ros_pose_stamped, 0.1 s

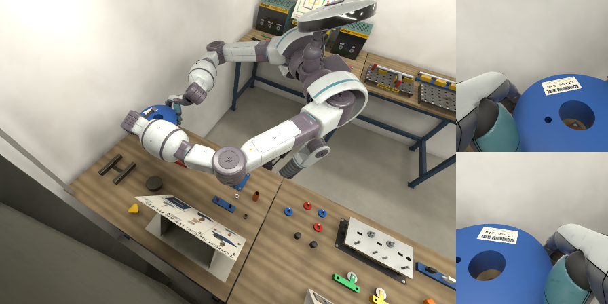R 720 -145 146, 36 15 -92, 40 -92 1, 96, tips -2 3 150, 20 127 151, 3 112 154. L 844 -61 153, -28 -26 -92, -68 73 0, 98, tips -1 -3 150, 19 -128 151, 3 -114 154. Base. Camera 610 758 1000, -15 -58 -80, -98 17 6
right_pose: {position: {x: 0.7205, y: -0.1449, z: 0.1459}, orientation: {x: -0.959, y: -0.202, z: -0.194, w: 0.036}}
right_gripper: {position: 0.0959}
right_thumb: {thumb_x: -0.0018, thumb_y: 0.0031, thumb_z: 0.1499}
right_index: {index_x: 0.0195, index_y: 0.1267, index_z: 0.1512}
right_middle: {middle_x: 0.0033, middle_y: 0.1121, middle_z: 0.1541}
left_pose: {position: {x: 0.8443, y: -0.0610, z: 0.1530}, orientation: {x: 0.359, y: -0.913, z: 0.070, w: 0.183}}
left_gripper: {position: 0.0975}
left_thumb: {thumb_x: -0.0007, thumb_y: -0.0034, thumb_z: 0.1500}
left_index: {index_x: 0.0186, index_y: -0.1283, index_z: 0.1508}
left_middle: {middle_x: 0.0028, middle_y: -0.1144, middle_z: 0.1543}
base: {forward: 0.0000, left: 0.0000, turn_left: 0.000}

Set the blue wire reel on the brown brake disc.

right_pose: {position: {x: 0.7269, y: -0.1354, z: 0.1361}, orientation: {x: -0.957, y: -0.204, z: -0.203, w: 0.046}}
right_gripper: {position: 0.0811}
right_thumb: {thumb_x: 0.0209, thumb_y: 0.0221, thumb_z: 0.1538}
right_index: {index_x: 0.0294, index_y: 0.1016, index_z: 0.1552}
right_middle: {middle_x: 0.0063, middle_y: 0.1059, middle_z: 0.1541}
left_pose: {position: {x: 0.8248, y: -0.0795, z: 0.1372}, orientation: {x: 0.321, y: -0.924, z: 0.070, w: 0.197}}
left_gripper: {position: 0.0829}
left_thumb: {thumb_x: 0.0203, thumb_y: -0.0234, thumb_z: 0.1540}
left_index: {index_x: 0.0286, index_y: -0.1023, index_z: 0.1558}
left_middle: {middle_x: 0.0058, middle_y: -0.1064, middle_z: 0.1543}
base: {forward: 0.0003, left: 0.0001, turn_left: 0.000}
